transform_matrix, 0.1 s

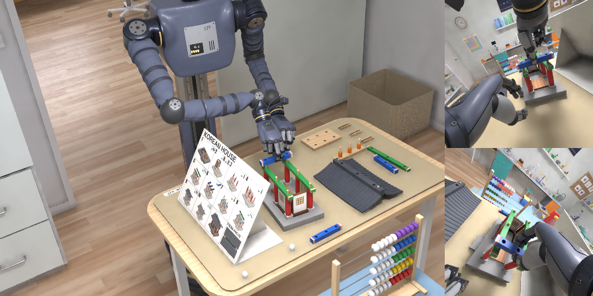R 478 122 175, 13 -1 -99, 99 -2 13, 13, tips 14 32 124, 24 60 125, 6 61 125, -10 43 56, -22 42 51. L 366 189 121, 38 -29 -88, -92 -18 -34, 31, tips 15 -23 124, 23 -69 125, 6 -70 125, -10 -40 66, -21 -39 59. Base. Camera 1919 -541 1263, -80 26 -55, 36 93 -9
right matrix: 0.024 0.991 0.133 0.478 1.000 -0.023 -0.010 0.122 -0.006 0.133 -0.991 0.175; gripper: 0.013; thumb: 0.014 0.032 0.124; index: 0.024 0.060 0.125; middle: 0.006 0.061 0.125; ring: -0.010 0.043 0.056; little: -0.022 0.042 0.051
left matrix: 0.062 -0.922 0.381 0.366 -0.941 -0.181 -0.285 0.189 0.332 -0.341 -0.879 0.121; gripper: 0.031; thumb: 0.015 -0.023 0.124; index: 0.023 -0.069 0.125; middle: 0.006 -0.070 0.125; ring: -0.010 -0.040 0.066; little: -0.021 -0.039 0.059
base: 0.000 0.000 0.000

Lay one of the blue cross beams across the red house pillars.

right matrix: 0.023 0.991 0.133 0.478 1.000 -0.022 -0.007 0.122 -0.004 0.133 -0.991 0.173; gripper: 0.000; thumb: 0.016 0.046 0.120; index: 0.022 0.053 0.123; middle: 0.006 0.055 0.123; ring: -0.010 0.042 0.056
left little: -0.021 -0.039 0.060
